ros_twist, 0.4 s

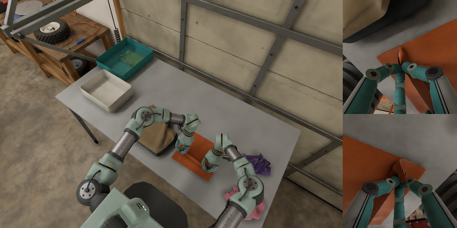R 501 -86 855, -38 0 -93, -93 0 38, 1, tips 0 -9 148, 4 5 148, -10 4 148. L 505 99 858, -37 0 -93, 93 -1 -37, 0, tips 0 13 146, 4 -3 146, -5 -3 146. Base. Camera 88 -130 1959, 45 33 -83, 58 -81 0

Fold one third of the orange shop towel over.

right_twist: {linear: {x: 0.017, y: -0.002, z: -0.008}, angular: {x: 0.01, y: -0.10, z: 0.00}}
right_gripper: {position: 0.000}
right_thumb: {thumb_x: 0.000, thumb_y: 0.000, thumb_z: 0.000}
right_index: {index_x: 0.000, index_y: 0.000, index_z: 0.000}
right_middle: {middle_x: 0.000, middle_y: 0.000, middle_z: 0.000}
left_twist: {linear: {x: 0.014, y: -0.001, z: -0.012}, angular: {x: 0.00, y: -0.10, z: 0.01}}
left_gripper: {position: 0.000}
left_thumb: {thumb_x: 0.000, thumb_y: 0.000, thumb_z: 0.000}
left_index: {index_x: 0.000, index_y: 0.000, index_z: 0.000}
left_middle: {middle_x: 0.000, middle_y: 0.000, middle_z: 0.000}
cmd_vel: {linear: {x: 0.000, y: 0.000}, angular: {z: 0.000}}
